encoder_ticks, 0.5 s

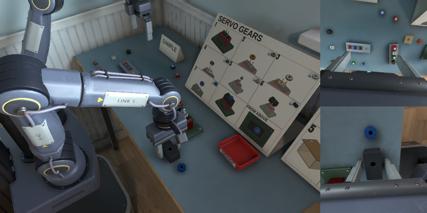R joints 14 4 -2 110 -22 62 -96, 360 -355 23, 0 0 -100, -100 1 0, 52. L joints -32 39 -2 48 -16 103 27, 512 47 208, 0 0 -100, 0 -100 0, 110. Torso joints 285. Base. Camera 129 -775 662, 33 64 -69, 85 -53 -8
2210,2094,2030,3294,1798,2758,961,52,1687,2489,2020,2592,1863,3221,2358,110,285,0,0,2048

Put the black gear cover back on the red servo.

2209,2095,2031,3293,1798,2759,963,40,1687,2489,2020,2592,1863,3221,2358,110,285,0,0,2048
